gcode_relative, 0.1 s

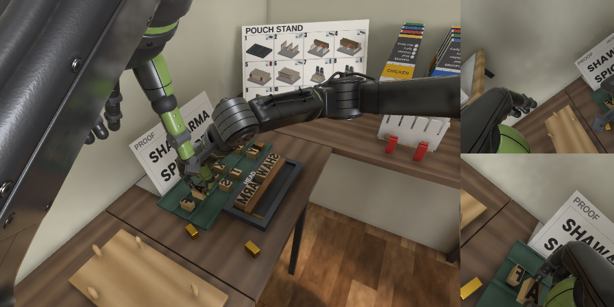R 542 -42 73, -3 0 -100, 100 0 -3, 13, tips 15 27 124, 15 67 125, 7 44 65, -10 41 57, -21 41 53. L 448 117 352, 0 0 -100, -100 0 0, 96, tips 15 12 123, 21 -106 124, 4 -106 125, -13 -107 122, -28 -104 102. Base. Camera 240 256 514, 44 -63 -64, -85 -52 -7

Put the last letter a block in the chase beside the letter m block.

T1 G91 G1 X-19.3 Y-4.5 Z-2.8 A0.0 B0.0 C0.0 S0.0
